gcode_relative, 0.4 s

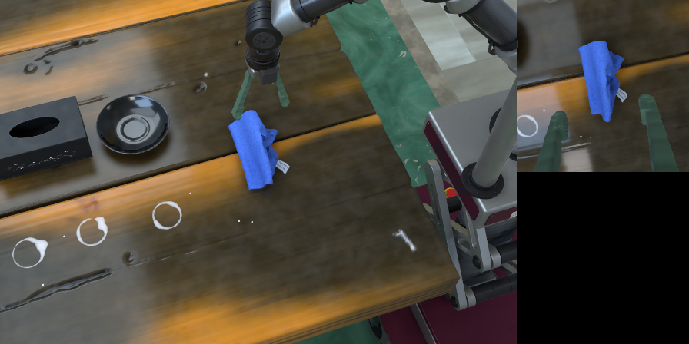R 266 545 966, 0 0 -100, 1 -100 0, 94. Camera -688 908 2354, 49 -19 -85, -32 -95 2

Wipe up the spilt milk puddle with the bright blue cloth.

M2
